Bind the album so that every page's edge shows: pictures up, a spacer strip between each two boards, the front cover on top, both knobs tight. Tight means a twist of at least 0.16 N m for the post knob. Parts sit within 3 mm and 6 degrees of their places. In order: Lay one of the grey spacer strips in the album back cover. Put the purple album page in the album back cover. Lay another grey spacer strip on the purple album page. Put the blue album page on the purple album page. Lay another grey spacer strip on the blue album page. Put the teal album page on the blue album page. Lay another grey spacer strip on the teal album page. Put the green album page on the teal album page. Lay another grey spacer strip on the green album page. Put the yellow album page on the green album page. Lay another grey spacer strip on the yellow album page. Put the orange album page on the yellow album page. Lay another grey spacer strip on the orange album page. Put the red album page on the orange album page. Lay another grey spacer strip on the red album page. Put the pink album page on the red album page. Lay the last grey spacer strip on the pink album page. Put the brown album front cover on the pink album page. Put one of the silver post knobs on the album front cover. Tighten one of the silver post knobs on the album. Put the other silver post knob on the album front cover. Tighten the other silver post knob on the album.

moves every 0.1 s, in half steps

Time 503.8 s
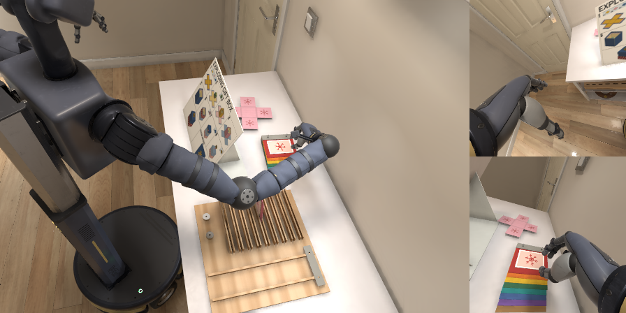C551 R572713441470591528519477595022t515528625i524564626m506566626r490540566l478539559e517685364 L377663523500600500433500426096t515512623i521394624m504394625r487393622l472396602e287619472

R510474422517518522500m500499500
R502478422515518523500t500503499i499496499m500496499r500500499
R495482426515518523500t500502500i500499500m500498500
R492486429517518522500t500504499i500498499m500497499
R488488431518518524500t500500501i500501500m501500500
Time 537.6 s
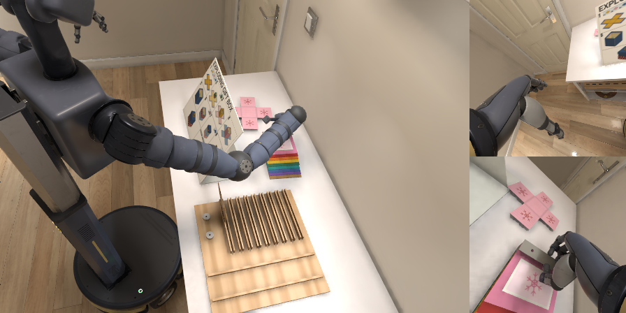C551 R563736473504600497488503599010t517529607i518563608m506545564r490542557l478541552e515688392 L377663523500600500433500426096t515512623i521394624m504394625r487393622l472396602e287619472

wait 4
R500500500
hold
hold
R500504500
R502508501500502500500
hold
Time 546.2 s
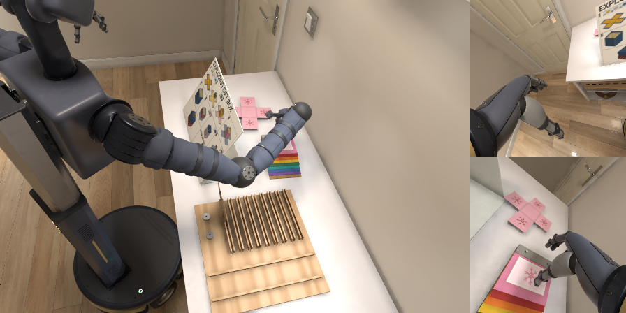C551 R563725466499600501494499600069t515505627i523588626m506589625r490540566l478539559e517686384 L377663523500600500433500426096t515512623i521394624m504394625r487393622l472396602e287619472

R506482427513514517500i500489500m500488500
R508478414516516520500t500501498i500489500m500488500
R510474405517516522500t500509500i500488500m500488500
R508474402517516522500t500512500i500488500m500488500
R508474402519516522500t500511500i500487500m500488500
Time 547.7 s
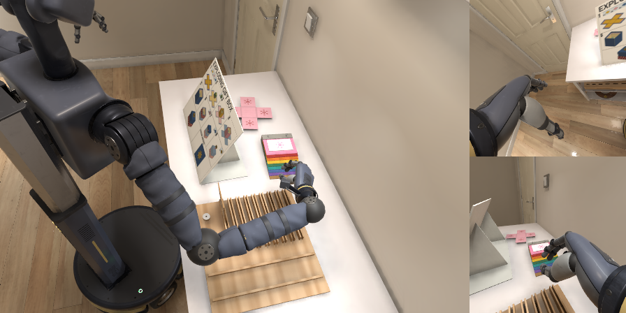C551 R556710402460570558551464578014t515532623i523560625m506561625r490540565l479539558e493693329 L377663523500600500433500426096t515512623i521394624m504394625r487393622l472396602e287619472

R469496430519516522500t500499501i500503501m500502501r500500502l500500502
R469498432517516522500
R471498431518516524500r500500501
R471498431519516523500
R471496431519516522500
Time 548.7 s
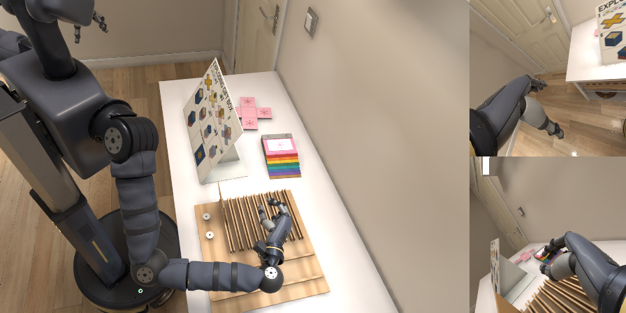C551 R537707367464528589585471543016t515532624i523562626m506562625r490540566l479539559e459702319 L377663523500600500433500426096t515512623i521394624m504394625r487393622l472396602e287619472

R431510458519516522500
R423512464519516523500e401506504
R418518468519516523500
R414524471519516522500
R423534481515512516500
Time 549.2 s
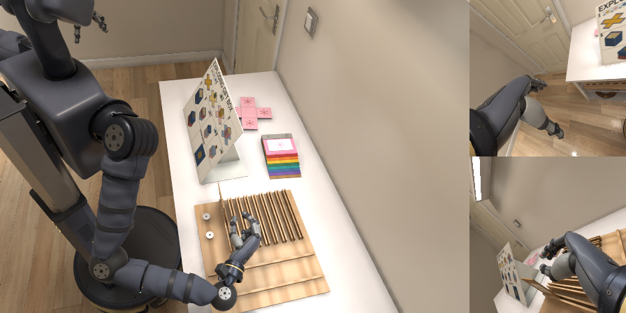C551 R516711358476505597595483525016t515532624i523562626m506562625r490540566l479539559e432704322 L377663523500600500433500426096t515512623i521394624m504394625r487393622l472396602e287619472

R445546498510508512500
R467552510507504508500
R484552515
R492544515
R497528511500500500500
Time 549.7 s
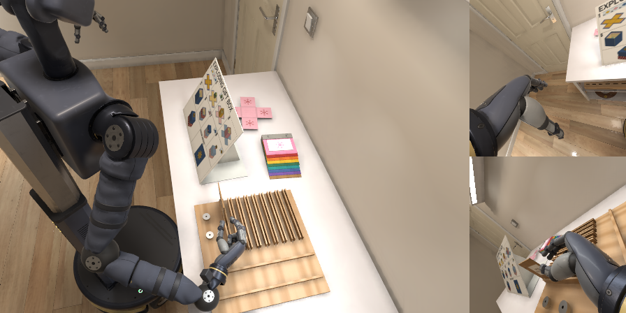C551 R509723361478500598597487522016t515532624i523562626m506562625r490540566l479539559e424707328 L377663523500600500433500426096t515512623i521394624m504394625r487393622l472396602e287619472

R498514507
hold
R500502500
hold
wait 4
R500500506
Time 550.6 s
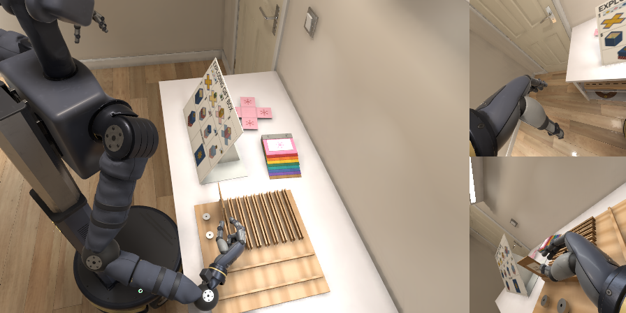C551 R509724362478500598597487521016t515532624i523562626m506562625r490540566l479539559e424708329 L377663523500600500433500426096t515512623i521394624m504394625r487393622l472396602e287619472

R500500515
R497500524e493498504
R494498529
R492498529
R493498531
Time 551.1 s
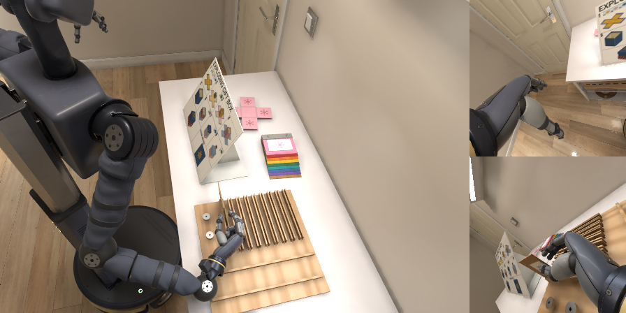C551 R508723368478500598597487522016t515532624i523562626m506562625r490540566l479539559e422708331 L377663523500600500433500426096t515512623i521394624m504394625r487393622l472396602e287619472

R495500526
R497500518
R498500509
hold
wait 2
Rt500504500i500494500m500495500
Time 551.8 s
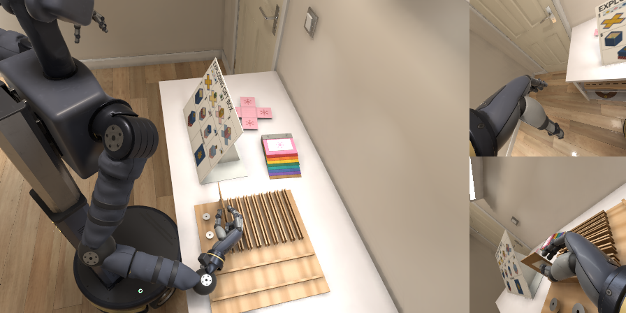C551 R507723372478500598597487521016t515532624i523562626m506562625r490540566l479539559e420709333 L377663523500600500433500426096t515512623i521394624m504394625r487393622l472396602e287619472

hold
Ri500494500m500494500
Rt500504501i500494500m500494500
Ri500494500m500494500
Rt500504500m500495499
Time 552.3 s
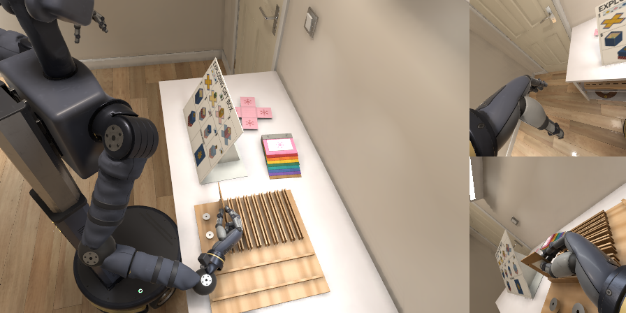C551 R507723372478500598597487521002t515537625i524554626m506554626r490540566l479539559e420709333 L377663523500600500433500426096t515512623i521394624m504394625r487393622l472396602e287619472

Rt500504499m500499499
Rt500511496i499495498m500496498r500500499l500500499
Rt501519493i498491496m499492496r500500497l500500497
Rt502524489i497488494m499489494l501500497
Rt502523490r500500497
Ri496488495r500500497l501501498
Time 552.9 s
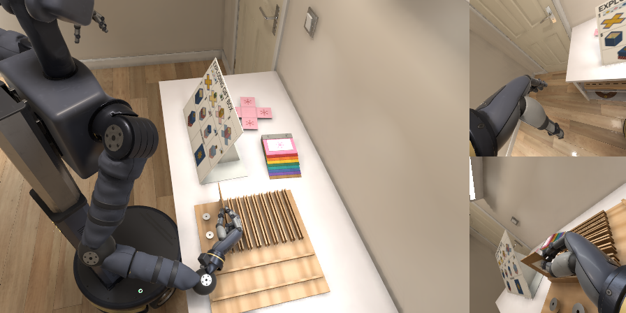C551 R507723372478500598597487521000t515539624i525552625m507552625r490540563l479539556e420709333 L377663523500600500433500426096t515512623i521394624m504394625r487393622l472396602e287619472

Rl500500498
R500496500r500500497l500500498
R498492501r500500497l500500498
R498486501
R498480501r500501498l500501498
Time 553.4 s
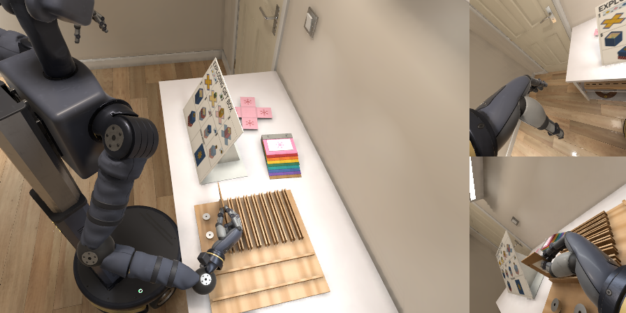C551 R507722372478500598597487521000t515539624i523552626m507552625r490540559l479540553e419708333 L377663523500600500433500426096t515512623i521394624m504394625r487393622l472396602e287619472

R498474501
R498472499
R499472498t503523490r500501498l500501499
R504470499
R505474503
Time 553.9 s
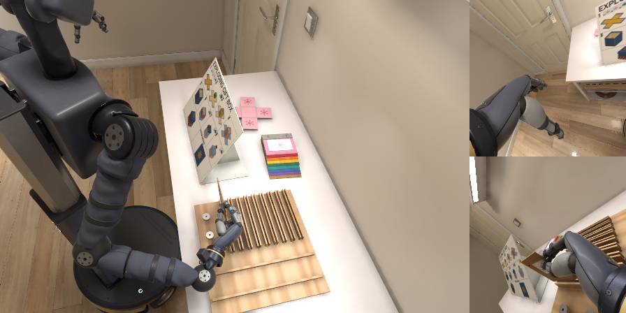C551 R507715372478500598597487521000t515539624i523552626m507552625r490541557l478542551e418706331 L377663523500600500433500426096t515512623i521394624m504394625r487393622l472396602e287619472

R505482503r499502499
R504492501
R502496499
hold
hold
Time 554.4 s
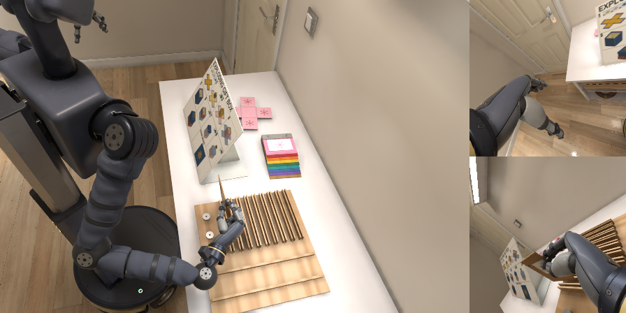C551 R508712372478500598597487521000t515539624i523552626m507552625r490543556l478542551e418706330 L377663523500600500433500426096t515512623i521394624m504394625r487393622l472396602e287619472

hold
R504500505501500502500
R511500509499502504500
R522498517497504509500
R533496526495506512500
R544496537494508516500e522496481
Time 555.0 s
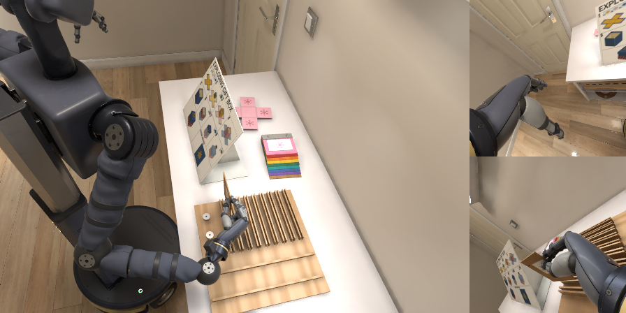C551 R512712375481501598598493519000t515539624i523552626m507552625r490543556l478542551e420706329 L377663523500600500433500426096t515512623i521394624m504394625r487393622l472396602e287619472

R551498545492508523500
R554498549491508526500
R557498550491510526500
R556498554491510526500
R554498557491508528500
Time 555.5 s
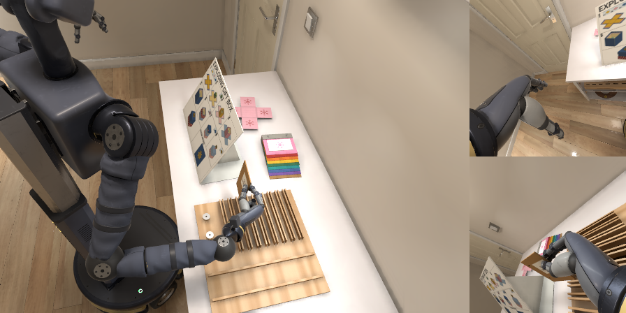C551 R527711389487504599598516512000t515539624i523552626m507552625r490543556l478542551e431703321 L377663523500600500433500426096t515512623i521394624m504394625r487393622l472396602e287619472

R551498558491508528500
R549500559490508528500
R547502559490506528500e609434445
R546502557489506526500
R546502557491506526500e631418470
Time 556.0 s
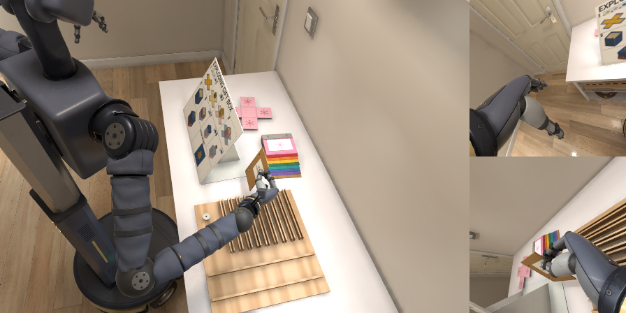C551 R540712404491510599591541504000t515539624i523552626m507552625r490543556l478542551e458690309 L377663523500600500433500426096t515512623i521394624m504394625r487393622l472396602e287619472

R547502561491506528500e622438495
R550500562491506528500
R551498560491508528500
R548500557490508528500
R548500555490508528500
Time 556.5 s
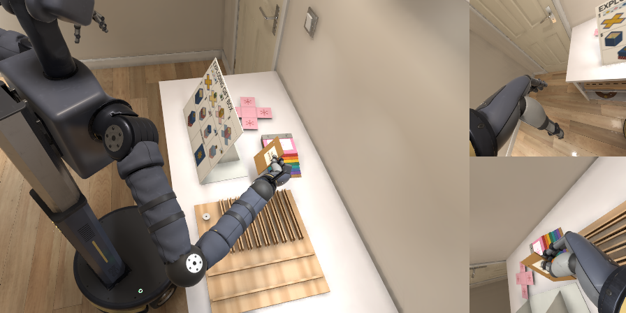C551 R553712421493516598578562496000t515539624i523552626m507552625r490543556l478542551e486679313 L377663523500600500433500426096t515512623i521394624m504394625r487393622l472396602e287619472

R546500555491506528500
R541502555491506528500
R535504548491506526500
R526506538490506524500
R518508532492506521500
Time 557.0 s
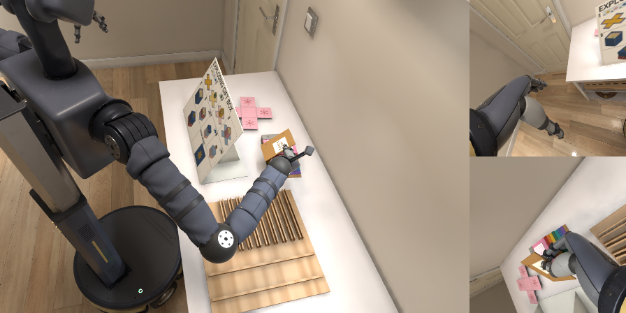C551 R564714434494522597561578486000t515539624i523552626m507552625r490543556l478542551e503678326 L377663523500600500433500426096t515512623i521394624m504394625r487393622l472396602e287619472

R513510531492506521500
R511512530492506521500
R510512528494506521500
R510512526494506521500
R508512527492504521500
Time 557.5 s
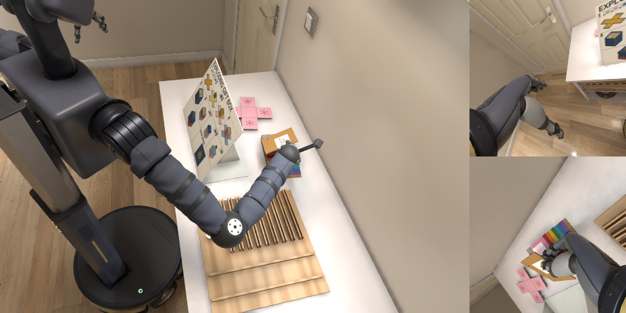C551 R567717442494527596544587478000t515539624i523552626m507552625r490543556l478542551e508683338 L377663523500600500433500426096t515512623i521394624m504394625r487393622l472396602e287619472

R508512527492504521500
R508514527494506521500
R510514526494506521500
R510512526492506521500
R510510526492506521500
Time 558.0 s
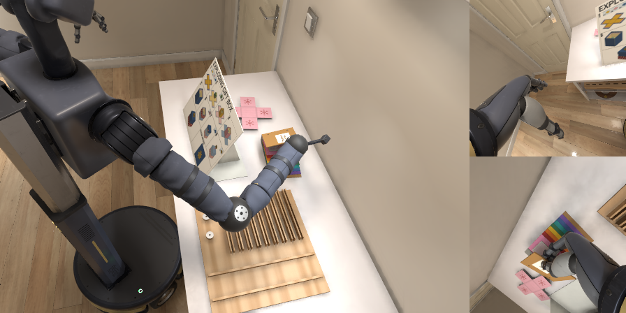C551 R569721449493532594524592470000t515540624i523552626m507552625r490543556l478542551e513686351 L377663523500600500433500426096t515512623i521394624m504394625r487393622l472396602e287619472

R510512526491504519500
R509512522492504517500
R508510519494504516500
R504506513497504511500
R503504510498502507500
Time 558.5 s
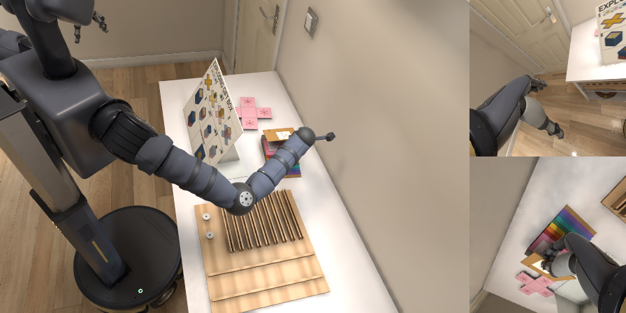C551 R571724454491536593509593464000t515540624i523552626m507552625r490543556l478542551e516687362 L377663523500600500433500426096t515512623i521394624m504394625r487393622l472396602e287619472

hold
hold
hold
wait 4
R500504500
R499510498
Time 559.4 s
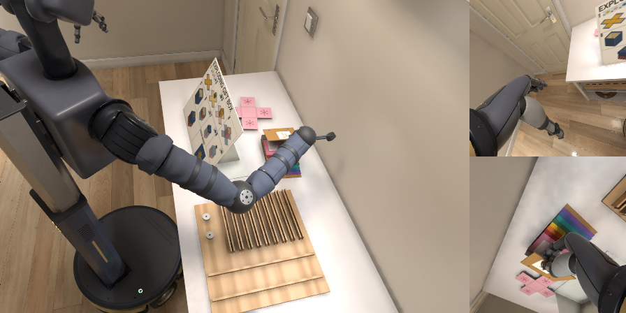C551 R571724455491537593508593464000t515540624i523552626m507552625r490543556l478542551e516687363 L377663523500600500433500426096t515512623i521394624m504394625r487393622l472396602e287619472

R499518498501502502500
R499522498
R499520498501500502500
R499516498501500502500
R500508500
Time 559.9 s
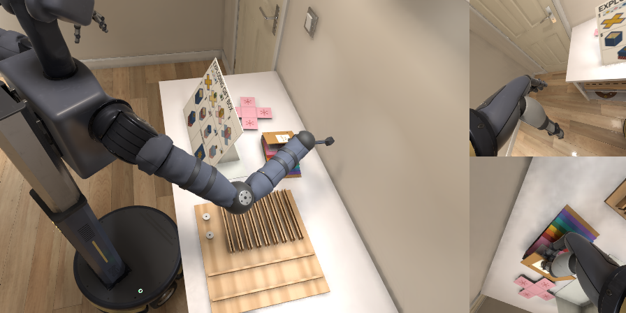C551 R571729454491536593506593464000t515540624i523552626m507552625r490543556l478542551e515689364 L377663523500600500433500426096t515512623i521394624m504394625r487393622l472396602e287619472

Rt504522491m498490495
hold
hold
Rm501492496
hold
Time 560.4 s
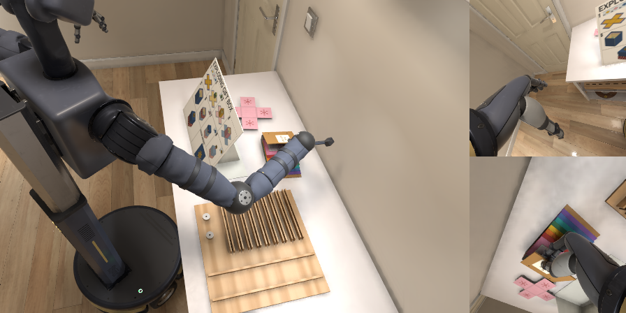C551 R571729454491536593506593464000t515539624i523552626m505552625r490543556l478542551e515689364 L377663523500600500433500426096t515512623i521394624m504394625r487393622l472396602e287619472

hold
R502500499m499490495
hold
hold
hold
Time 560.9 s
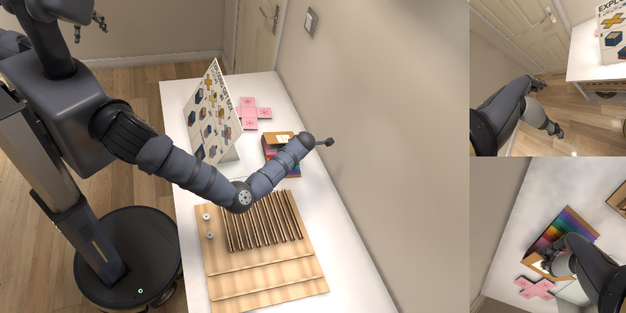C551 R572730454491536593506593464000t516540624i523552626m506552625r490543556l478542551e515689364 L377663523500600500433500426096t515512623i521394624m504394625r487393622l472396602e287619472

hold
R499502498
R499504498
R500504500
R500504500
R500506500
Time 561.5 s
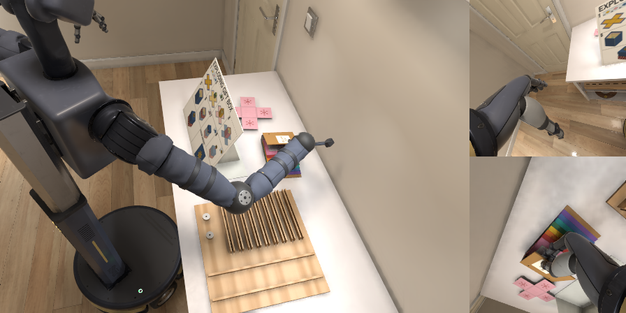C551 R572731454491536593506593464000t516540624i523552626m506552625r490543556l478542551e515689364 L377663523500600500433500426096t515512623i521394624m504394625r487393622l472396602e287619472

R500506500
R500506500
hold
R499502498t502522491m499491495
hold
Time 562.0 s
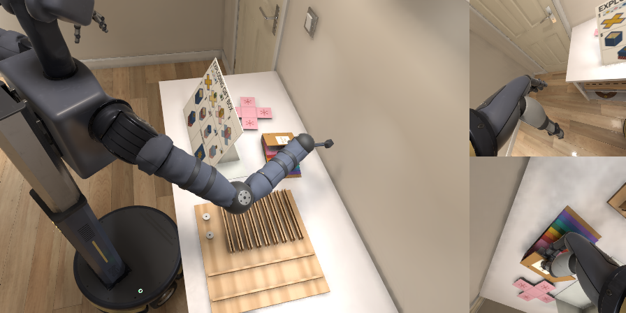C551 R572732454491536593506593464000t515540624i523552626m505552625r490543556l478542551e514689364 L377663523500600500433500426096t515512623i521394624m504394625r487393622l472396602e287619472

hold
hold
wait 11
R500500500496500499500t501511496i499494498m500496498
R500498500494500500500t499500500i500499500m500499500
R498498501496500499500t500498500i500501500m500501500
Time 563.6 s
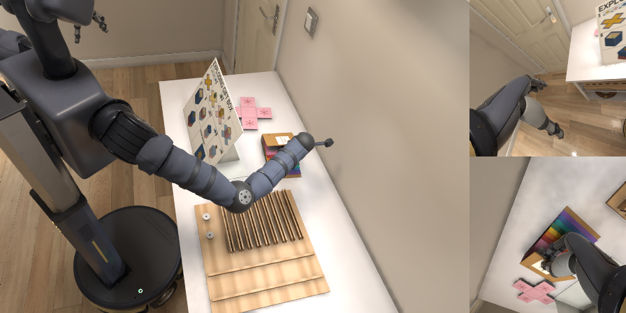C551 R572732454491539592506592462000t515539624i524552626m505553626r490543556l478542551e515689365 L377663523500600500433500426096t515512623i521394624m504394625r487393622l472396602e287619472

Rt500498500i500503500m500503500
R499500498498500499500t500497499i500506500m500504499
R499498498494500500500t500494500i500509500m500507500r500499502l500499501
R499496498489500499500t500496500i500506500m501506500r501497503l500500503
R499496498485500498500r500498506l500499503
